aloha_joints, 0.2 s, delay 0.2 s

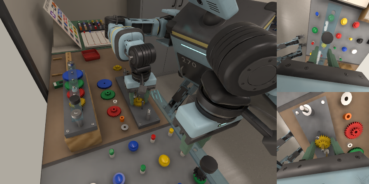R joints 128 17 -89 97 96 -92 13, 486 -23 35, 0 0 -100, 92 -39 0, 50. L joints 151 38 -104 81 -69 98 115, 570 255 172, 0 0 -100, 96 -30 0, 29. Torso joints 330. Base. Camera 771 291 458, -50 -56 -66, -77 63 5
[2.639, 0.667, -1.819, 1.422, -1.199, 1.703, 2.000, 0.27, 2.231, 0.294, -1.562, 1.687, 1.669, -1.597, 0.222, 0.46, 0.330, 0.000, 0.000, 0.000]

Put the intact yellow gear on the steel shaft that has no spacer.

[2.639, 0.667, -1.818, 1.421, -1.199, 1.703, 2.000, 0.16, 2.229, 0.294, -1.562, 1.687, 1.668, -1.596, 0.222, 0.58, 0.330, 0.000, 0.000, 0.000]
